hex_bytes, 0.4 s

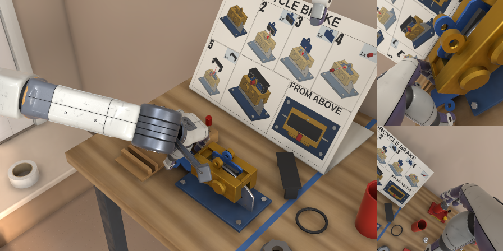R 177 235 503, 0 100 0, 68 0 74, 96, tips 15 -12 123, 21 106 124, 4 106 125, -13 107 122, -28 104 102. L -27 656 676, -24 92 30, -69 6 -72, 62, tips 15 -9 124, 23 -86 126, 6 -86 125, -10 -40 66, -21 -39 59. Camera 1554, -1 65 76, 100 2 0

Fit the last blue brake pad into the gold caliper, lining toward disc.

8008008008008008000008008008008008008008008008008008008008008008007FE7FC88880080080056F800800800800800800800800800800800800800800800
